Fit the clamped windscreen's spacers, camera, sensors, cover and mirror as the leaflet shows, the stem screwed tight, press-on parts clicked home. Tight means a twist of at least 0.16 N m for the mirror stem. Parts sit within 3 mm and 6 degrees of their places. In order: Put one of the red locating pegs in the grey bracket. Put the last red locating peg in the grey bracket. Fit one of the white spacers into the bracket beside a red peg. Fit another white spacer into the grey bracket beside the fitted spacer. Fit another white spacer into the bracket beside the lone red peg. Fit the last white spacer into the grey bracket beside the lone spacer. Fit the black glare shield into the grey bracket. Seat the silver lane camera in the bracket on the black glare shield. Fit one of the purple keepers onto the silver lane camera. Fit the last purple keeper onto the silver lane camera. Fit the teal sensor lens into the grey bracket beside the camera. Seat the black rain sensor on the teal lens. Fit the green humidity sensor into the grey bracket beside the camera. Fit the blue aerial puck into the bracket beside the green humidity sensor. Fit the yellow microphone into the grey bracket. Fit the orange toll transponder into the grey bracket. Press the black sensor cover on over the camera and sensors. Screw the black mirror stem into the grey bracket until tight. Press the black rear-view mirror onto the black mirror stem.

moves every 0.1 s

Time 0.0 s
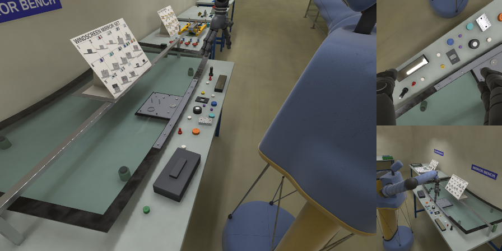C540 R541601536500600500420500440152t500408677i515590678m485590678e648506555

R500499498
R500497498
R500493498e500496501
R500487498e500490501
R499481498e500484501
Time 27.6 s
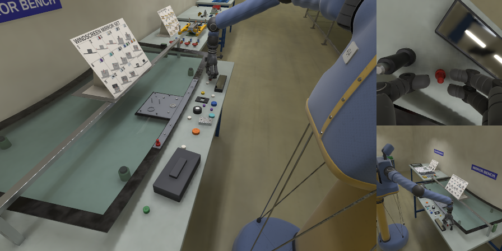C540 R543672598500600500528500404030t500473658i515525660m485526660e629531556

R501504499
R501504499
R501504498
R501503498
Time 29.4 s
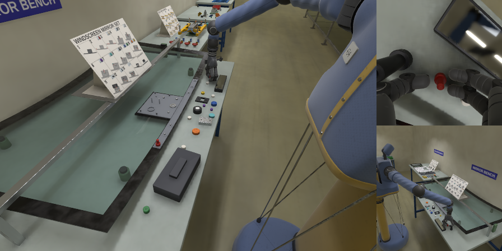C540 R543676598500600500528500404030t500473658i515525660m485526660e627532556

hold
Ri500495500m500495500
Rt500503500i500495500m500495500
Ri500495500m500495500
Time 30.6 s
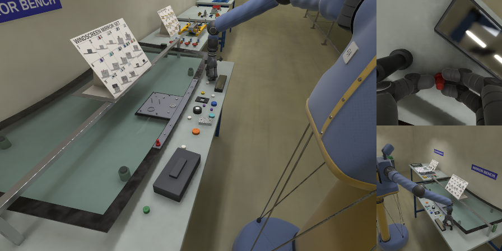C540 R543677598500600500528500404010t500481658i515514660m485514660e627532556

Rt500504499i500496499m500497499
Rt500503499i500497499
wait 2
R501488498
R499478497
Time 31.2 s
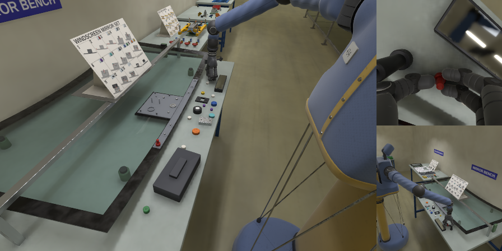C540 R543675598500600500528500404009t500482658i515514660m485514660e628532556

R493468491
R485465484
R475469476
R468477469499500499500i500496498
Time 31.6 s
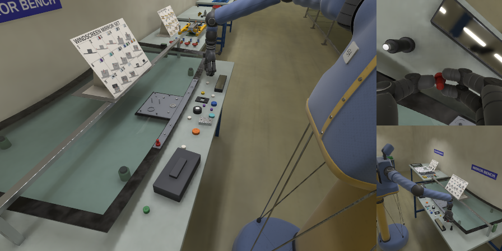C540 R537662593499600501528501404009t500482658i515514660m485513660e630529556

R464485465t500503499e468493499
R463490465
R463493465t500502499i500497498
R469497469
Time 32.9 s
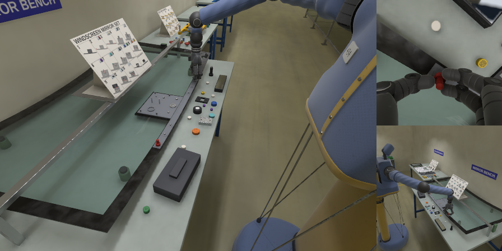C540 R514661572500600500528500404010t500481658i515514660m485513660e611528554

R501502500
R501503499
R501504499
R501504499
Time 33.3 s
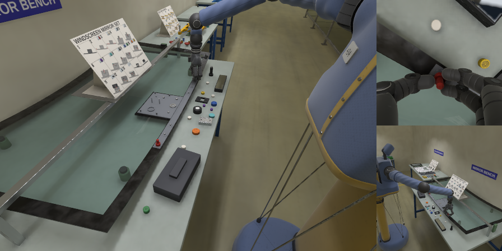C540 R514663572501600500527500404009t500481658i515514660m485513660e610528554

R501504499
R501505499
R501507499t500503500
R501508499i500496499m500497499
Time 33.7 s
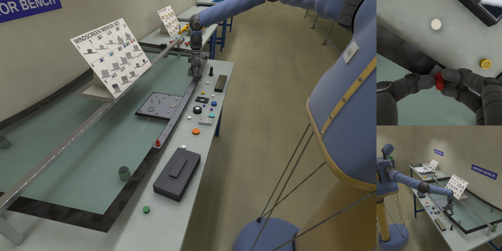C540 R514664572500600500527500404010t500481658i515514659m485513660e610529554

R501508499t500503500
hold
R501498499
hold
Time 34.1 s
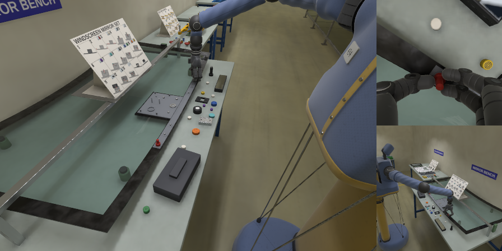C540 R514665572500600500527500404009t500481658i515514660m485513660e610529554

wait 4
R501498499
hold
hold
hold
Ri500497498m500498499
Rt500501500i500499500m500499500
Rt500499500i500501500m500501500
Rt500497500i500503500m500503500
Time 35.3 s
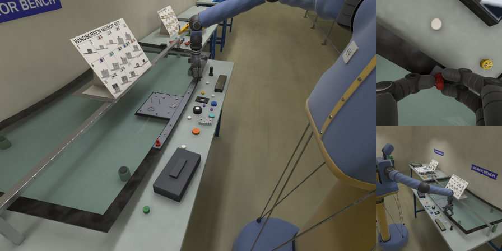C540 R514665573500600500527500404010t500481658i515514661m485514661e610529554

Rt500496500i500504500m500504500
Rt500495500i500506500m500506500
Rt500493500i500510500m500510500
Rt500495500
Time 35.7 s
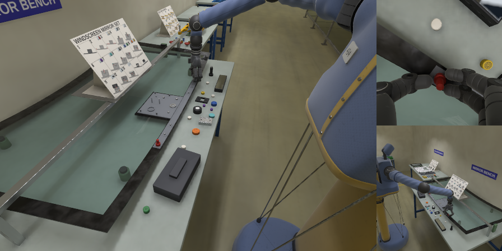C540 R514665573501600500527500404022t500476658i515521661m485520660e610529554

hold
hold
hold
Ri500500499
R501496498
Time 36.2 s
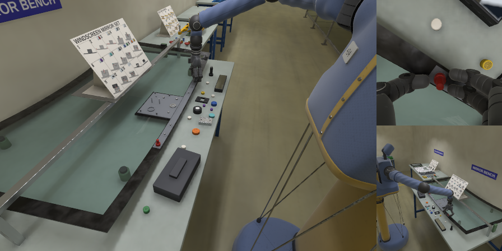C540 R514665573501600500527500404031t500472658i515526660m485526661e610529554

R501489499
R503481500
R509476502500501500500
R515476504500502500500
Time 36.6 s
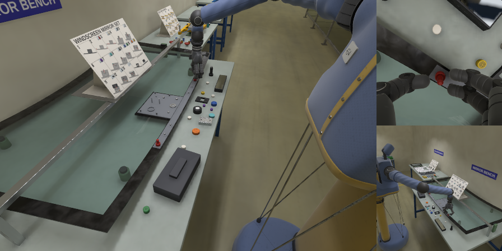C540 R516657574500600501526501404031t500472658i515526660m485526661e614528554

R524487508500502500500
R531501512500502499500
R536514514500503499500
R535522514500503500500
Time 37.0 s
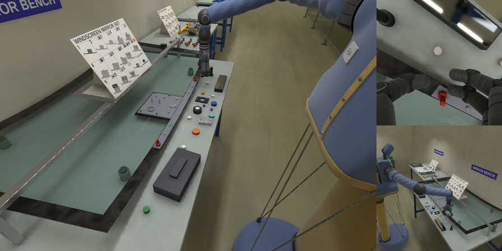C540 R529660579501600501523500403031t500472658i515526660m485526661e624529556

R532527512500502500500
R524526509500502500500
R514522505
R507516501e493502500
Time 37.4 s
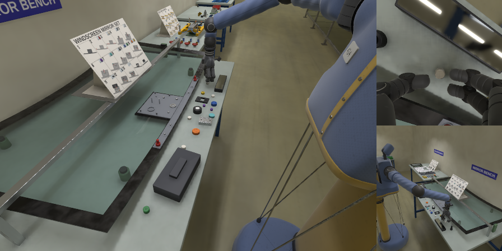C540 R537671583501600500521500402031t500472658i515526660m485526661e629532556

R502507499
hold
hold
hold
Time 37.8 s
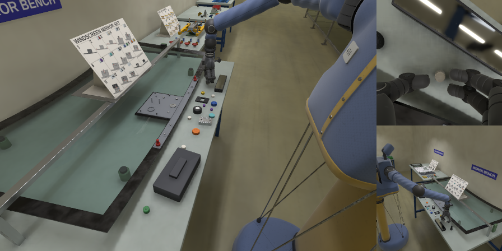C540 R537672583501600500521500402031t500472658i515526660m485526661e629531556

R501498499500501500500
R500500500
R500502500500501501500
R500503499
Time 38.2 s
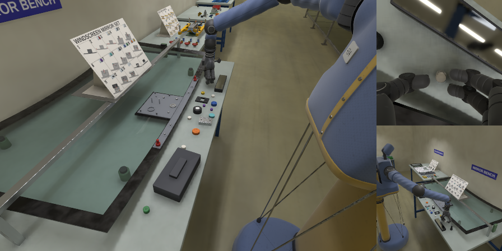C540 R537673583500600500519500402031t500472658i515526660m485526661e628532556

R501504498
R500504498
R500504499
R501503499
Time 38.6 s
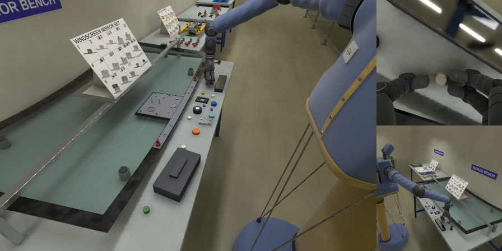C540 R537676583500600500519500402031t500472658i515526660m485526661e627532556

R501503499
hold
R501500498
hold
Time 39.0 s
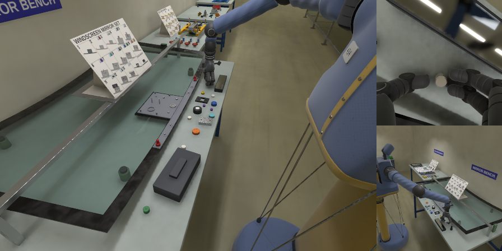C540 R537677583500600500519500402031t500472658i515526660m485526661e627533556

hold
Rt500504500i500496500m500495499
Rt500505500i500495500
Rm500495499
Rt500503500i500495500m500495500
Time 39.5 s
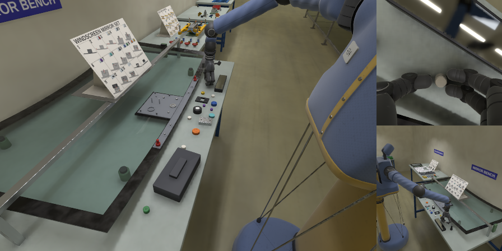C540 R537677583500600500519500402022t500477658i515522660m485521660e627533556

Rt500503500i500495500m500495500
Rt500503500i500495500m500495500
Rt500503500i500495500m500495500
Rt500504500i500495500m500495500
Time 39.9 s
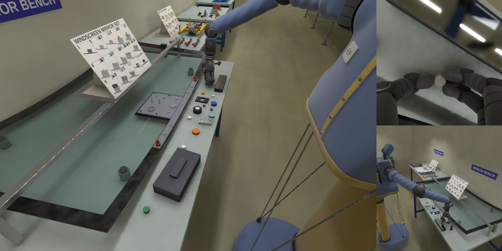C540 R537677583500600500519500402013t500480659i515516660m485516660e627533556

Rt500499500i500495500m500501500
Rt500500499i500501500m500499500
Rt500502498i500500499m500498499
Rt500504498i500499499m500496499
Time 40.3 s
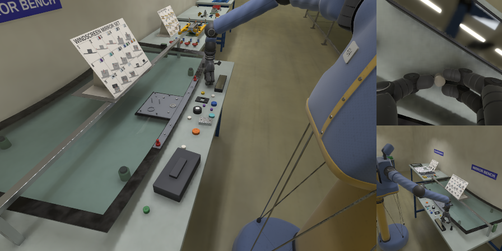C540 R537677583500600500519500402012t500480658i515515660m485515660e627533556

Ri500498499
Ri500497499
Rt500503499
Rt500504499m500497498
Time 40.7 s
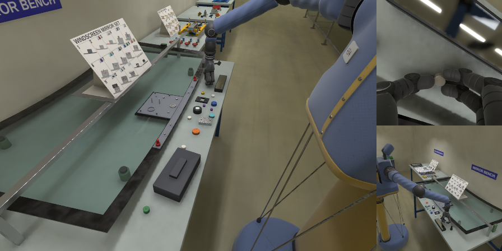C540 R537677583500600500519500402010t500481658i515514660m485514660e627533556

hold
R500496499i500497499m500496498
R500488499
R499478497
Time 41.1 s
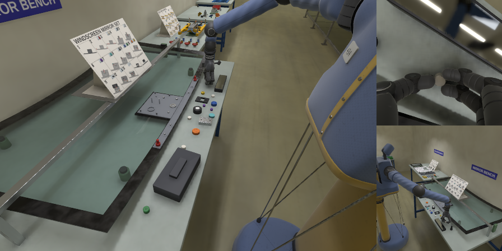C540 R537675583500600500519500402010t500481658i515514660m485514660e628532556

R494468491
R487463484t500504498
R478465476500500499500t500505498i500496498
R472470470m500495498
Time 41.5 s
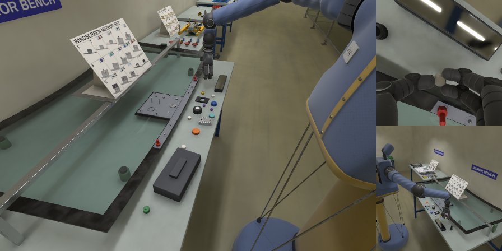C540 R532662577500600501519501402010t500481658i515514660m485514660e629530556

R467477466e471492499
R467482465
R466487463t500504498m500496498
R468493464t500503499i500497499
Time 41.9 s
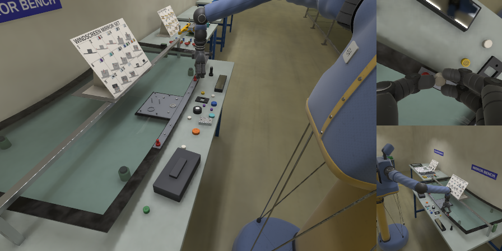C540 R517655563500600501519500402009t500482658i515514660m485514660e618527555

R473504470
R479514477
R488518486
R496516494t500504498e487504498
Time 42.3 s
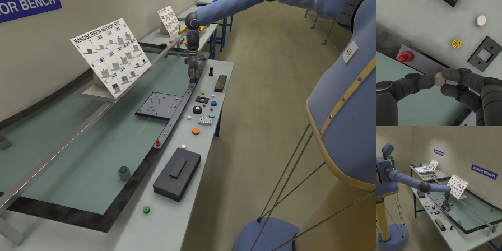C540 R508659554501600500519500402010t500481659i515514660m485514660e607529553

R501510498i500496498
Rt500505498
Rm500495498
hold
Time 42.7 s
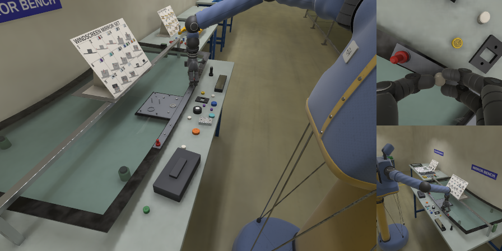C540 R508662553501600500519500402009t500482659i515514660m485514660e606529553

R500498499
R500499499t500503498i500497498m500497498
R499500499500499501500
R500502499t500503499
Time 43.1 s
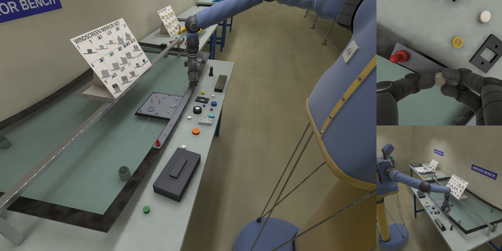C540 R508663553500600500520500402010t500481659i515514660m485514660e606529553

R501503499500500500500
R501504499
R501504499
R501504499
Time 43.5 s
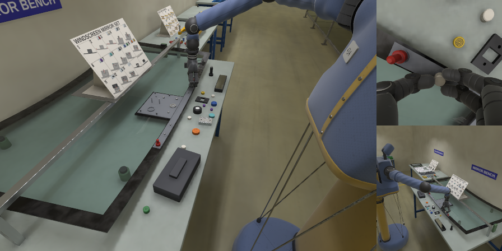C540 R508665554500600500520500402010t500481659i515514660m485514660e605530553

R501504499
R501504498
R501504498
R500503499i500496499m500496499
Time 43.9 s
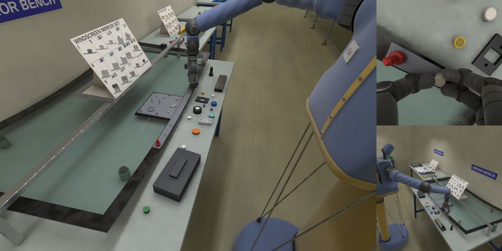C540 R508667553500600500520500402010t500481659i515514659m485513659e605530553

R500498499t500505498i500496499m500496499
hold
hold
hold
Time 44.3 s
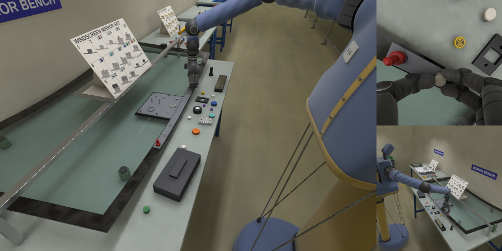C540 R508666553500600500520500402011t500481659i515514660m485514660e605530553

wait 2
Rt500502499i500497499m500497499
Rt500501500i500499500m500499500
Rt500499500i500501500m500501500
Rt500497500i500503500m500503500
Rt500496500i500504500m500504500
Rt500493500i500509500m500509500
Rt500493500i500512500m500510500
Rt500496500i500508500
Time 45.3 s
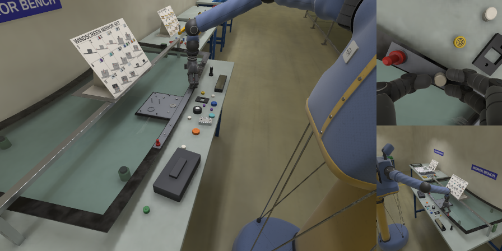C540 R508667553500600500520500402026t500474659i515523660m485522660e605530553

Ri500503500
Rm500501500
R503494498
R507487496501500500500
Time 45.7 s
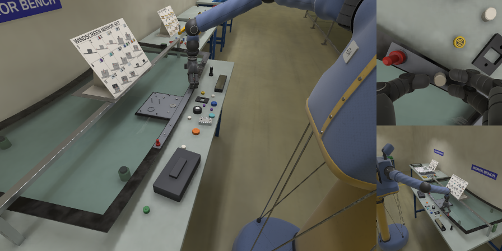C540 R508666553500600500520500402031t500473659i515526660m485526660e605530553

R517484492
R532490485
R543498480
R549506477
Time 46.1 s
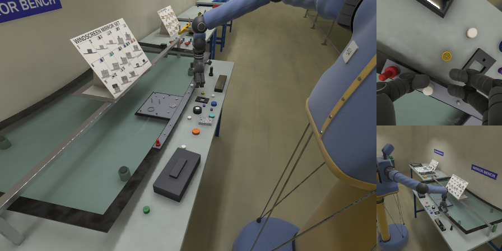C540 R519662548500600501520501402031t500473659i515526660m485526660e618530555

R549511477e538504503
R548514477e534502502
R540514481
R527515487
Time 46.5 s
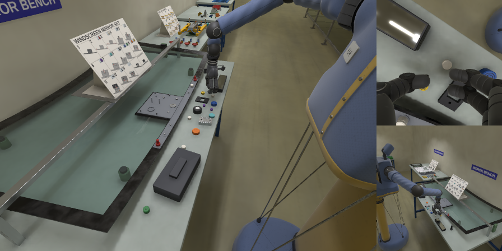C540 R538668539500600501520501402030t500473659i515526660m485526660e633531556

R515512492
hold
hold
hold
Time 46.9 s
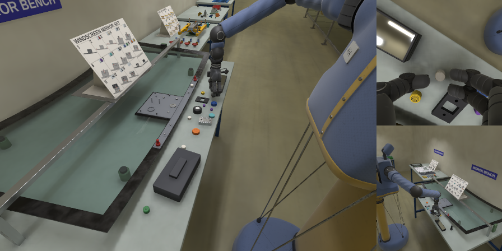C540 R542672538500600501520501402030t500473659i515526660m485526660e635532556

hold
R501499499
R501501500
R500503500
R500504499
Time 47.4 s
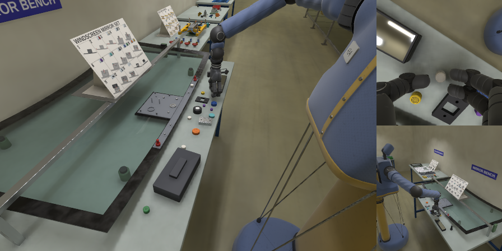C540 R542673538500600501520501402030t500473659i515526660m485526660e635532556

R501504499
R501504499
R501504499
R501504499
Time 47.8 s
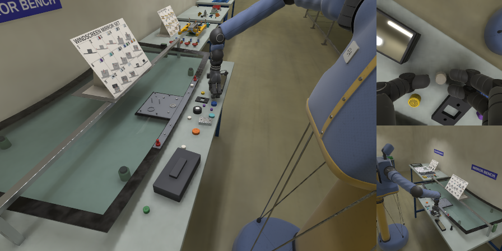C540 R542675538500600501520501402030t500473659i515526660m485526660e633533556

R501504499
hold
hold
hold
Rt500505500i500495500m500495500
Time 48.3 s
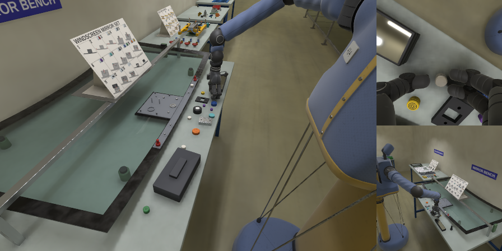C540 R542677538500600501520501402030t500473659i515526660m485526660e633533556

hold
Rt500505500i500495500m500495500
Rt500503500i500495500m500495500
Rt500502500i500495500m500495500
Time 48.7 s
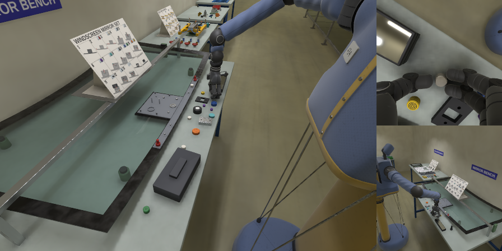C540 R542677538500600501520501402019t500478659i515520660m485520660e633533556

Rt500503500i500495500m500495500
Rt500503500i500495500m500495500
Rt500504500i500495500m500495500
Rt500499500i500495500m500495500
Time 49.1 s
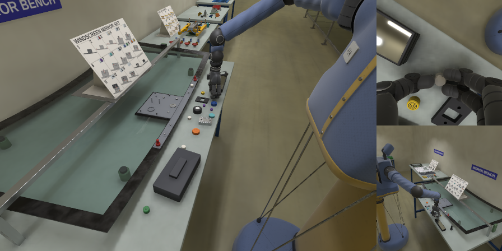C540 R542676538500600501520501402011t500481659i515514660m485515661e633533556

Rt500501499i500500499m500499499
Rt500503497i500499498m500498497
Rt500506497i500499498m500498498
Rm500497498
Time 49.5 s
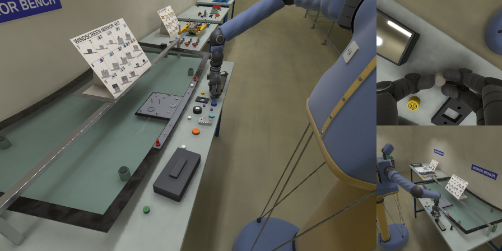C540 R542677538500600501520501402010t500482658i515514659m485514660e633533556

Ri500496499m500496498
Rm500495498
hold
hold
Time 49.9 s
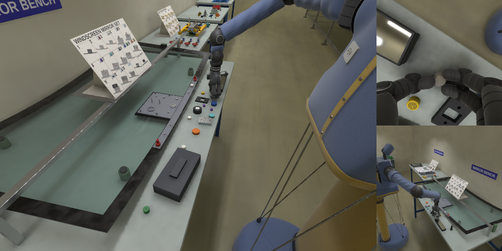C540 R542676538500600501520501402009t500482658i515514660m485514660e633533556

R497492498499500500500
R491485498
R479480497
R468479495
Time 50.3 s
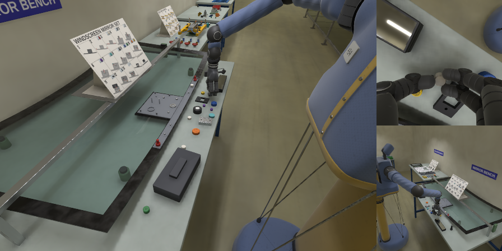C540 R536671537500600500520500402009t500482658i515514660m485514660e631532556

R459481494
R456483495e458495497
R455484494e456494496
R456484495
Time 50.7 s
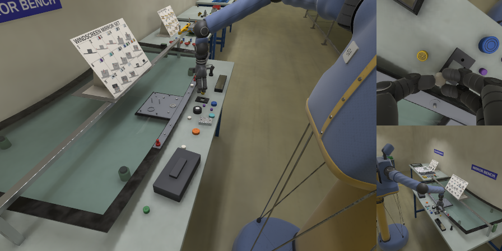C540 R517665536500600499520499402009t500482658i515514660m485514660e615530555

R458487495
R463491495
R474498495
R484503497
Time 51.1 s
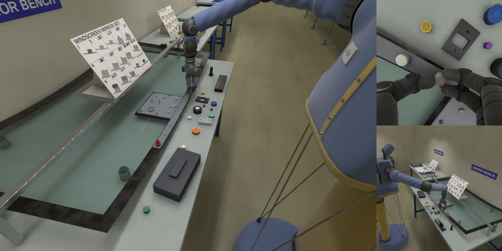C540 R504663534501600499520499402009t500482658i515514660m485514660e601529552

R494503499
hold
hold
hold
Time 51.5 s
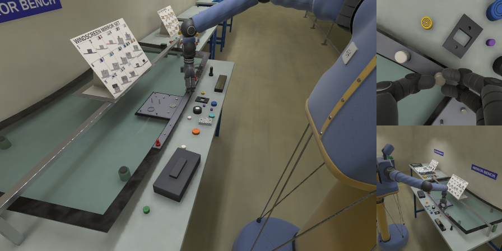C540 R502663534500600500520500402009t500482658i515514660m485514660e599530552

R500499498498500501500
R500500498497500501500
R501502499
R501504499499500500500
